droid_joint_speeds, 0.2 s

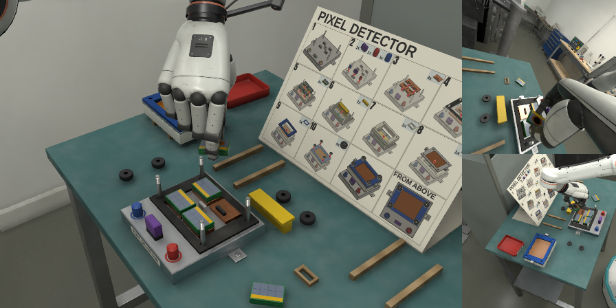R joints -3 28 76 -71 139 97, 567 -56 141, -1 0 -100, -85 -53 1, 13, tips 21 43 176, 22 90 177, 10 64 89, -14 61 80, -31 59 73. Torso joints 434. Base. Camera 68 -517 611, 61 52 -59, 64 -77 -2

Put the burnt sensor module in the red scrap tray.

[-0.22, -0.02, 0.01, -0.01, -0.31, -0.25, 1.00, 0.000, 0.000, 0.000, 0.000, 0.000, 0.000, 0.000, 0.000, 0.000, 0.000, 0.000, 0.000, 0.000, 0.000, 0.000, 0.000, 0.000, 0.000, 0.00]
